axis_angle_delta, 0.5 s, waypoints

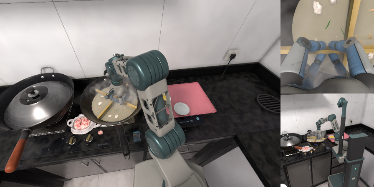R 508 306 127, 0 0 -100, 95 31 0, 16, tips 0 -17 156, 17 0 156, 0 18 157, -18 0 157. Base. Head 2 49. Camera 18 166 756, 66 2 -75, 3 -100 0

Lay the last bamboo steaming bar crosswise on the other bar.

position: 0.0 0.0 -0.5; gripper: 0.1; thumb: 0.0 1.3 -0.7; index: -2.0 -0.2 -1.2; middle: -0.2 -2.0 -1.1; ring: 2.1 -0.2 -1.2
head: 0.1 0.0
